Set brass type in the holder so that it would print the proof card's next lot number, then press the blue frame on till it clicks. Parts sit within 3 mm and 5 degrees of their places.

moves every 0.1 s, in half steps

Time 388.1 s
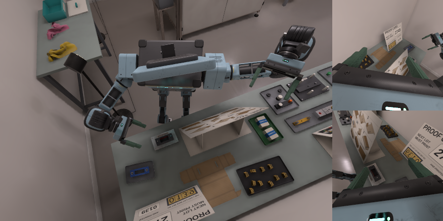C563 R457685307584550479494470405110e377716354 L582629329453546425417507556110e636671393

hold
R500492500e496490502 L499494502
R500476503e492470506 L500478503e501478508
R500460503497500500500e489450509 L501460506497500500500e500460516
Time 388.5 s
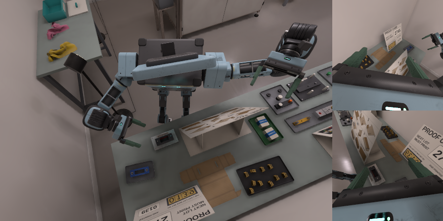C563 R457681307584550478494469405110e376713355 L582625329453545424417507556110e636669394

R499448502e489440509 L501448506e500448521
R500446500e494438508 L500446503e498440524
R500450500e495442509 L500452500e499442523
R500462500e497450513 L500462497e500450518
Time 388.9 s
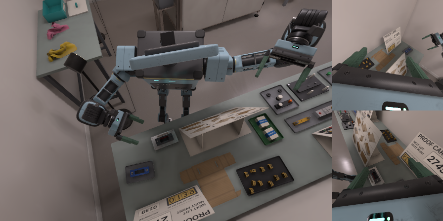C563 R457670307584550478494468405110e374700356 L582614330453545424417507556110e636657399

R500478497e495458519 L499476494501500498500e504462511
R500496497503500500500e496478515 L499494492503500500500e503480505
R500506497e498496506
hold
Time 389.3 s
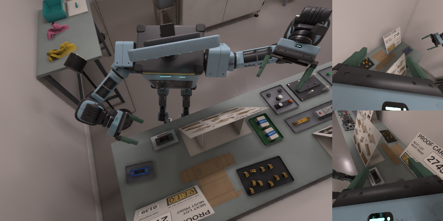C563 R457669306584550479494470405110e374695359 L582612329453546425417507556110e637652401

L500496503
hold
hold
R500498500 Le500494513
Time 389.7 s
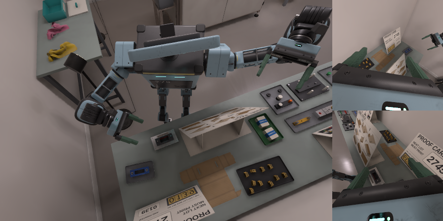C563 R457669307584550479494470405110e373695359 L582612329453546425417507556110e636652401

Le498488527
Le495480535
Le492476540
Le490474546
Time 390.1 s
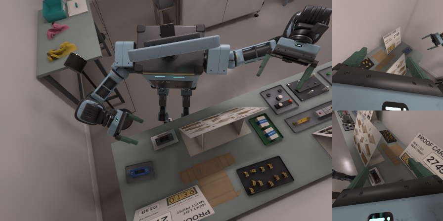C563 R457668307584550479494470405110e373695359 L582612329453546425417507556110e636648408

L500500500498500499500e486470551
Le484466554
Le478460555
Le474460553
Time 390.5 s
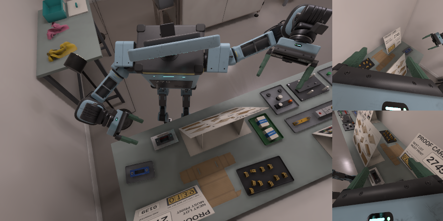C563 R457668307584550479494470405110e373694359 L582612329453546425417507556110e632641420

Le469458552
L500498503500500500500e465456549
Le463458544
Le461458540
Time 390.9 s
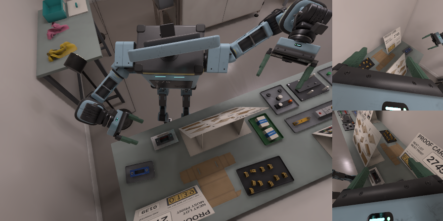C563 R457668307584550479494470405110e373695359 L582612329453546425417507556110e625632431

Le459456536
Le465466526
hold
hold
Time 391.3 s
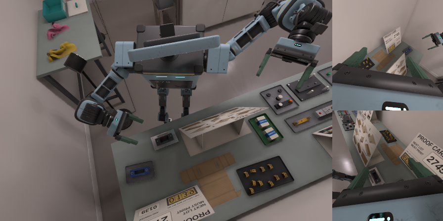C563 R457668307584550478494470405110e373695359 L582612329453546425417507556110e618625436

hold
hold
L500500500
B499500498
B497501492
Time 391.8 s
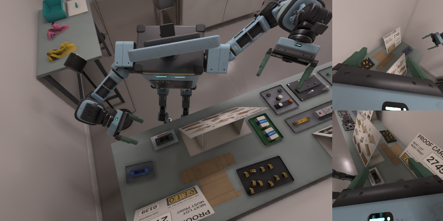C563 R457668307584550478494470405110e373694359 L582612329453546425417507556110e618625436

B495503483
B492505474
B489506466
B486507458
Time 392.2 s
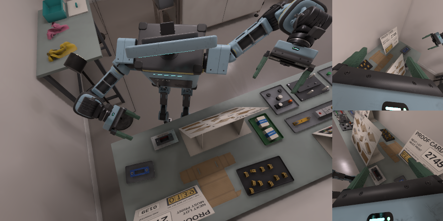C563 R450668313582550472487470406110e371695372 L576612325447546428422507562110e621625430

B484508451
B482509445
B481510438
B479512433
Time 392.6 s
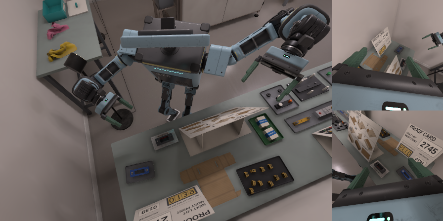C563 R437668329576550459471470409110e369695400 L564612321436546438433507574110e625625416

B477513428
B476513425
B476514422
B475515420
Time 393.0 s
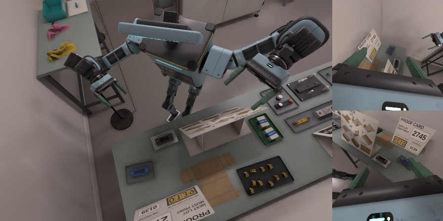C563 R424668354565550443451470418110e374695438 L545612317424546454452507587110e627625396

B475514419
B475514419
B475514419
B475514421
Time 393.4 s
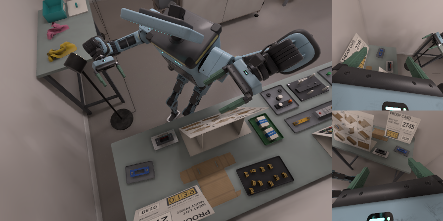C563 R417668383549550428432470433110e389695478 L525612317415546475475507597110e623625374

B476514424
B477513428
B479512432
B480511437
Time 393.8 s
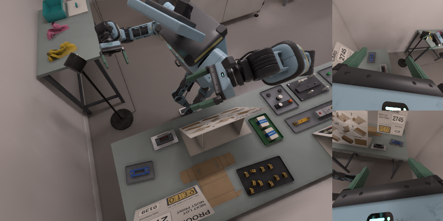C563 R417668410532550419419469450110e410695509 L508612322411546494497507600110e616625355

B482510442
B484508449
B486507455
B488506463
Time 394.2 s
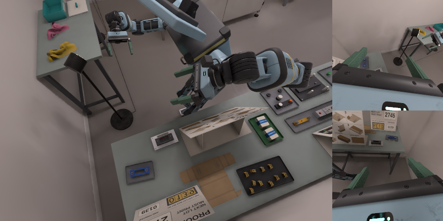C563 R420668430518550415412470463110e430695528 L496612328411546509513507599110e608625343

B491505472
B493503479
B496502488
hold
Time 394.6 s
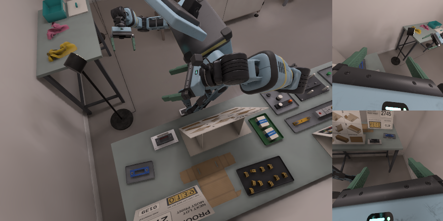C563 R423668438512550414410470469110e439695535 L491612331412546515520507598110e604625339

hold
L493518484500500497460
L487538468499500494460
L482558453501500493460
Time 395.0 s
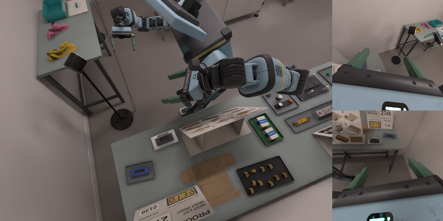C563 R422668438512550414410470469110e439694535 L490616328413547514520507598090e603626337

L478568445501500493460
L476576438501500490460
L474578434499500489472
L474580434499500489500
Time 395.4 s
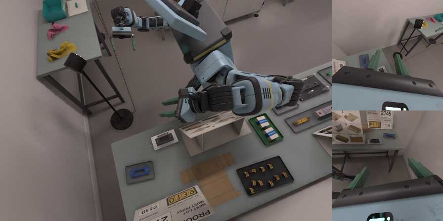C563 R422668438512550414410470469110e439694535 L485632314417553515521505598033e598630329

L474582434501500490500
L474580434501500490500
L474580434499500489500e463514466
L476582433499500489500e460516467
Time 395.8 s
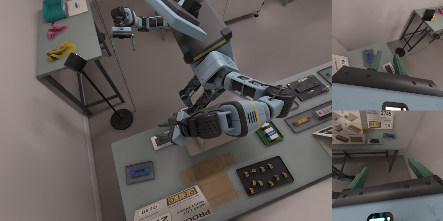C563 R422668437512550414410470469110e439694535 L479650300421560516522503598034e591634321

L476580435501500490500
L479582435499500489500
L483582433499500489500
L496584436499498489500
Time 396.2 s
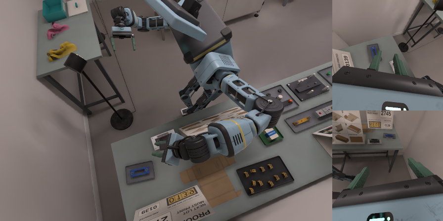C563 R422668438512550414410470469110e439694535 L474668285427566516523501597034e581641313

L513584441501498490500
L536582447499496492500
L556578455498494490500
L574568465499494492500
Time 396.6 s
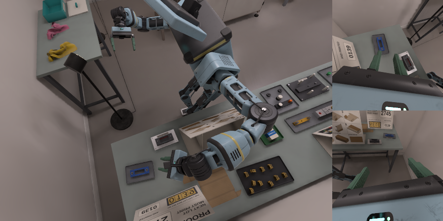C563 R422668437512550414410470469110e439695535 L481686273431571514520500598034e581646311

L583558476498494493500
L591554482498494493500
L594552485499494494500
L594550485499494494500
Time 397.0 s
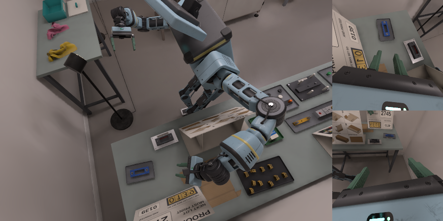C563 R422668438512550414410470469110e439695535 L500698269433574510515500599034e590644316

L592550486501494493500
L594550487501494493500
L595548486499494494500
L597548484499494494500
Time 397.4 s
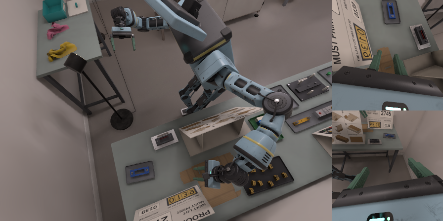C563 R422668438512550414410470469110e439695535 L521709265436577507510500599034e598643321

L597546484499494494500
L598542483499492492500
L598538483501492490500
L600532480501492490500
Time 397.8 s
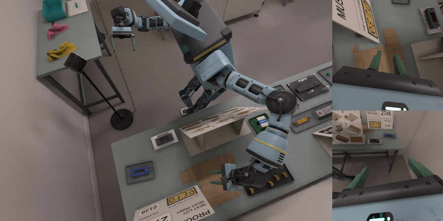C563 R422668438512550414410470469110e439695535 L542719261440580503505499600034e603645325

L602528478499490489500
L602522478500488487500
L604518475500488487500
L606514474500488487500
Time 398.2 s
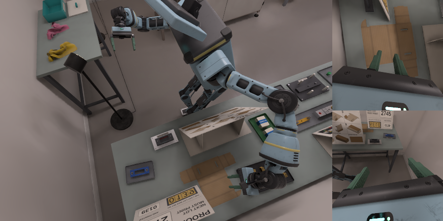C563 R422668438512550414410470469110e439695535 L565724256447585499496499600034e605646326

L606510474500488487500
L606508474502488486500
L600508474502488486500
L586514478500490487500
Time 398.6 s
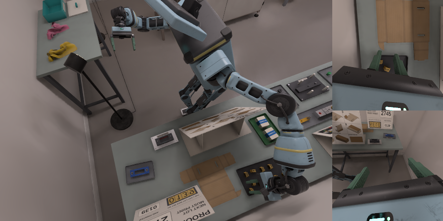C563 R422668438512550414410470469110e439695535 L588726250455589495487499599034e605650325

L568520484501492490500
L539524491499494494500
L515526494
L501518498
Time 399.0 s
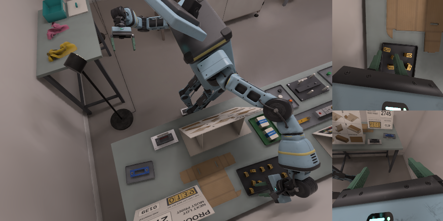C563 R422668438512550414410470469110e439695535 L597731248459591493483500598034e604655323

L498506499501500498500
hold
hold
hold
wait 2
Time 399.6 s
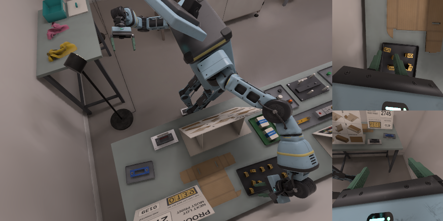C563 R422668438512550414410470469110e439695535 L597732248460591493483500598034e604655322

L488510498
L478520495
L478530495500502500500
L484534497
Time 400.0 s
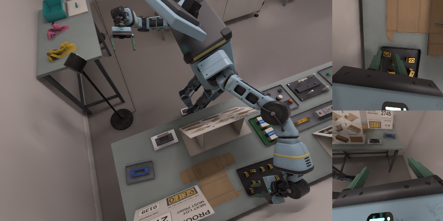C563 R422668438512550414410470469110e439695535 L593737247460591494483500599034e603657321

L491530498
L498520499
L500510500
hold
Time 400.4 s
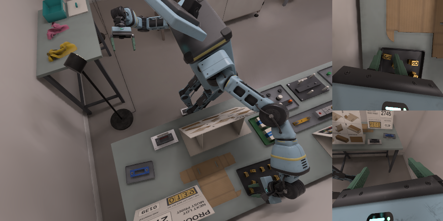C563 R422668438512550414410470469110e439695535 L593740247460591494483500599034e602660320

L500500500
L501500498498500499478
hold
hold
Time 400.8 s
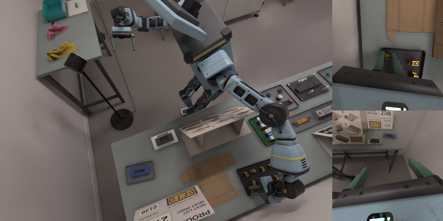C563 R422668438512550414410470469110e439695535 L593741247460591493483500599019e602659320

hold
hold
hold
L500474500
L497450500
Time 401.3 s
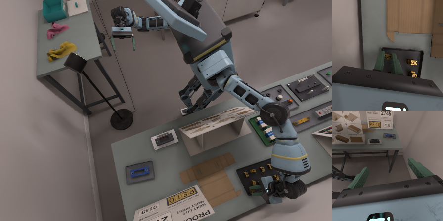C563 R422668437512550414410470469110e439695535 L593737246460592493483500599018e602658320

L483432504
L465424507502498501500
L438434508
L413452511499498502500
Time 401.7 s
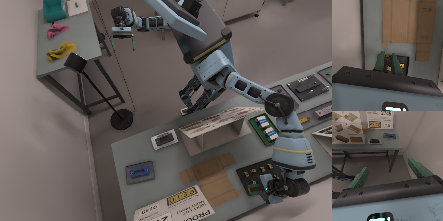C563 R423668438512550414410470469110e439694535 L583722248460592493482500598018e603646324

L402462512499496502500
L400460513
L401458516502498501500
L401458519500496500500
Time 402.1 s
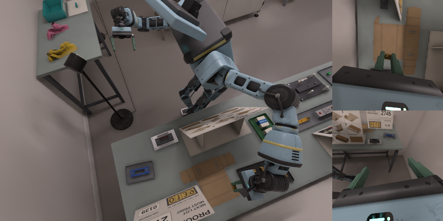C563 R422668437512550414410470469110e439695535 L561713252461592492480500598018e598636325

L404460521499496502500
L404460524499496502500
L406460528
L406460531502496501500
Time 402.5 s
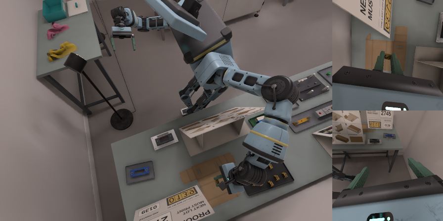C563 R422668437512550414410470469110e439694535 L540705258461592490477500597018e592626327

L408460535500496503500
L407460540499496502500
L408460538
L407460540502496501500
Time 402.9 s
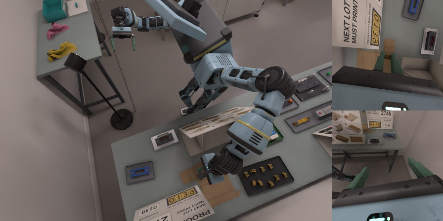C563 R422668438512550414410470469110e439694535 L519696266461592489474501597018e584617329

L407460540502496501500
L410462539500496500500e469480503
L409464541499496502500e481496495
L409468544500496503500e481502489
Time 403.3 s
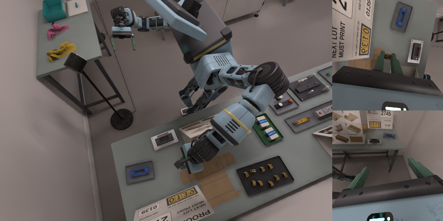C563 R422668438512550414410470469110e439694535 L499688275462592488471501596018e576612330

L411482551502496501500e477506484
L416498557502496501500e473506483
L425522565499496502500e468504486
L439544569499496502500e470508483
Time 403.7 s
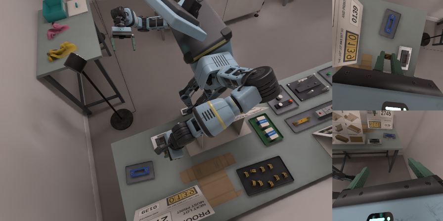C563 R422668437512550414410470469110e439694535 L482690289462592486468501595018e569613327

L455562569e469508484
L469574565502498501500e462502489
L477582564502498501500e460508485
L481582563e460516479
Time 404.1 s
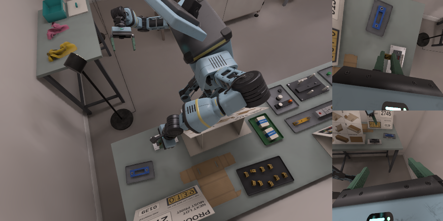C563 R422668438512550414410470469110e439694535 L475707303462592486466501594018e561614323

L483584561502498501500e454522474
L484582560e447526474
L486574551e459540468
L489564538e474550465
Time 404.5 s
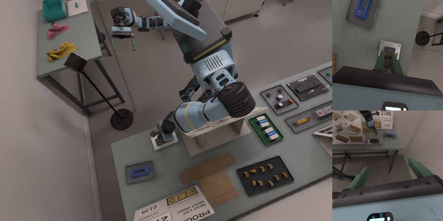C563 R422669438512550414410470469110e439694535 L472724315462592486466500594018e550620317

L496550520499498502500e485544472
L499532507
L499516502
hold
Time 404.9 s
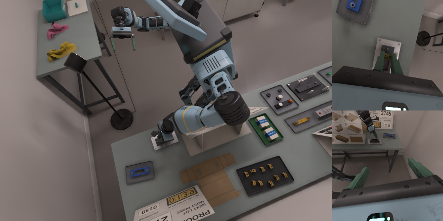C563 R422668437512550414410470469110e439694535 L471730317462591485465500594018e548627313

L501500498
hold
hold
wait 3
L500502500
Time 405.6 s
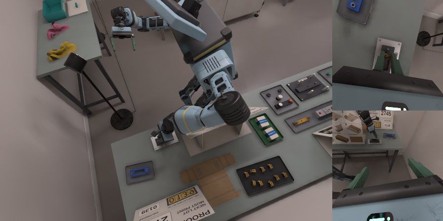C563 R422668438512550414410470469110e439695535 L472730317462591485465501594018e548628313

L502506501500498500500
L503508503
L503510503
L500510503
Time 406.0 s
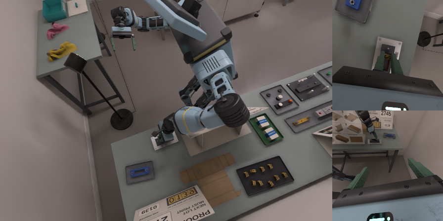C563 R422668438512550414410470469110e439695535 L472732317462591485464500593018e548629312

L499510502
L500510500
L500510500
L500508500
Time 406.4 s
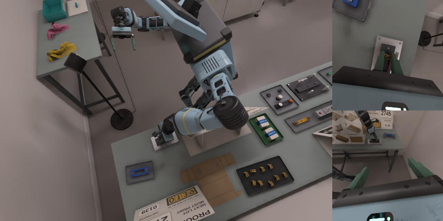C563 R422668438512550414410470469110e439695535 L472734317462591485464500593018e547632311

L498508499
L498510499
L500510500
L500508500502500501500e496502499
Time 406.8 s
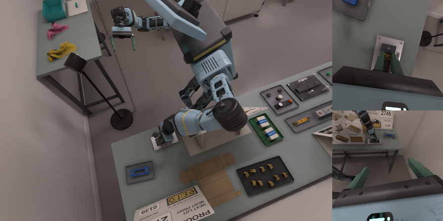C563 R422668438512550414410470469110e439695535 L472736317462591485464500593018e547634310

Le496496502
hold
hold
hold
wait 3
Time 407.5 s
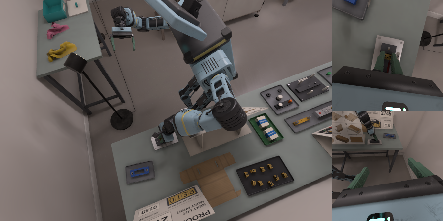C563 R422668438512550414410470469110e439694535 L472737317462591485464500593018e546633310

L500500500500500500516
hold
hold
hold
L500488500
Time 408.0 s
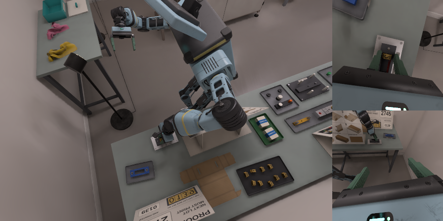C563 R422668438512550414410470469110e439694535 L472737317462591485464500593034e546633310

L500464500
L500444484500502497500
L501436459501504496500e512440536
L501440430501506496500e538480514
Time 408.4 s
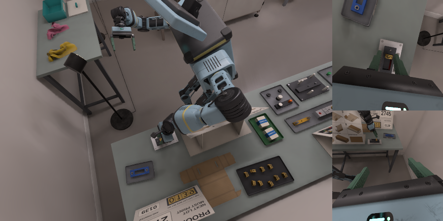C563 R422668438512550414410470469110e439694535 L472726313463592486465500594034e549623315

L504454407501508493500e555528484
L508466397502510491500
L509468396504512493500
L520474402504514493500
